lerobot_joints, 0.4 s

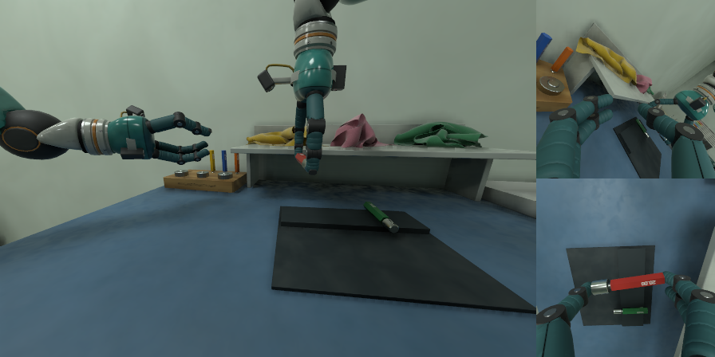R joints 119 22 -74 72 -82 93 -123, 486 99 976, 0 0 -100, 95 32 0, 95, tips 0 -52 147, 12 56 147, -12 64 147. L joints 42 113 -62 123 -104 -42 -38, 482 322 999, 79 -62 -5, -42 -59 69, 34, tips 0 26 145, 12 -25 146, -12 -25 146. Torso joints 429. Base. Head 24 14. Camera 188 38 1014, 88 40 -25, 41 -91 0
{"right_j1.pos": 118.7, "right_j2.pos": 21.7, "right_j3.pos": -74.0, "right_j4.pos": 71.8, "right_j5.pos": -81.9, "right_j6.pos": 92.8, "right_j7.pos": -123.0, "right_grip.pos": 75, "right_thumb_x.pos": 0.0, "right_thumb_y.pos": -52.0, "right_thumb_z.pos": 147.5, "right_index_x.pos": 11.5, "right_index_y.pos": 56.1, "right_index_z.pos": 147.2, "right_middle_x.pos": -11.5, "right_middle_y.pos": 63.5, "right_middle_z.pos": 146.7, "left_j1.pos": 42.4, "left_j2.pos": 112.9, "left_j3.pos": -62.3, "left_j4.pos": 123.3, "left_j5.pos": -103.8, "left_j6.pos": -42.3, "left_j7.pos": -38.0, "left_grip.pos": 27, "left_thumb_x.pos": 0.0, "left_thumb_y.pos": 25.6, "left_thumb_z.pos": 145.1, "left_index_x.pos": 11.5, "left_index_y.pos": -25.3, "left_index_z.pos": 146.2, "left_middle_x.pos": -11.5, "left_middle_y.pos": -25.0, "left_middle_z.pos": 146.4, "t1.pos": 429.4, "forward.pos": 0.0, "left.pos": 0.0, "turn_left.pos": 0.0, "pan.pos": 24.1, "tilt.pos": 14.2}

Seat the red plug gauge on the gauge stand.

{"right_j1.pos": 119.5, "right_j2.pos": 22.0, "right_j3.pos": -73.3, "right_j4.pos": 71.7, "right_j5.pos": -81.3, "right_j6.pos": 93.8, "right_j7.pos": -125.7, "right_grip.pos": 63, "right_thumb_x.pos": 0.0, "right_thumb_y.pos": -44.2, "right_thumb_z.pos": 147.7, "right_index_x.pos": 11.5, "right_index_y.pos": 46.9, "right_index_z.pos": 148.1, "right_middle_x.pos": -11.5, "right_middle_y.pos": 63.6, "right_middle_z.pos": 146.6, "left_j1.pos": 43.2, "left_j2.pos": 111.1, "left_j3.pos": -59.8, "left_j4.pos": 126.2, "left_j5.pos": -109.1, "left_j6.pos": -38.6, "left_j7.pos": -21.0, "left_grip.pos": 27, "left_thumb_x.pos": 0.0, "left_thumb_y.pos": 25.7, "left_thumb_z.pos": 145.1, "left_index_x.pos": 11.5, "left_index_y.pos": -25.4, "left_index_z.pos": 146.2, "left_middle_x.pos": -11.5, "left_middle_y.pos": -25.1, "left_middle_z.pos": 146.4, "t1.pos": 429.4, "forward.pos": 0.0, "left.pos": 0.0, "turn_left.pos": 0.0, "pan.pos": 24.1, "tilt.pos": 14.2}
